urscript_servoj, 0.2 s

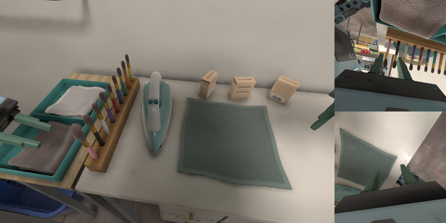R joints 139 62 -93 121 -74 98 -69, 420 -286 1011, 0 0 -100, -79 -62 0, 56. L joints 101 98 -84 116 151 -64 90, 364 338 955, 8 -88 -47, 100 9 0, 38. Torso joints 378. Base. Head 9 49. Camera 202 11 1277, 65 10 -75, 15 -99 0
servoj([2.4279, 1.0849, -1.6219, 2.1077, -1.2980, 1.7048, -1.2010]) # right
rq_move(125) # right
servoj([1.7601, 1.7142, -1.4611, 2.0207, 2.6431, -1.1215, 1.5707]) # left
rq_move(168) # left
set_torso([0.378])
set_base([0.000, 0.000, 0.0000])
set_head([0.1513, 0.8488])

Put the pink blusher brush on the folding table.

servoj([2.4286, 1.0822, -1.6217, 2.1084, -1.2975, 1.7052, -1.1977]) # right
servoj([1.7598, 1.7151, -1.4621, 2.0184, 2.6448, -1.1234, 1.5674]) # left
set_base([0.000, -0.019, -0.0016])
set_head([0.1545, 0.8487])
